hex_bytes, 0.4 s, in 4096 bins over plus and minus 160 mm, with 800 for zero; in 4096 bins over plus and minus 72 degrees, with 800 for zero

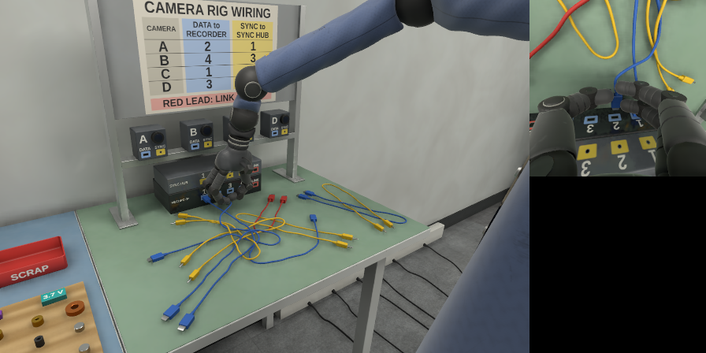R -111 465 942, -22 97 3, -82 -17 -54, 6, tips 0 -18 160, 15 5 160, -15 15 161. Base. Camera 1296, 1 38 93, 100 -2 0

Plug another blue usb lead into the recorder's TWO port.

7337FD8178067F57ECFFF800800800800800800800800800800800800
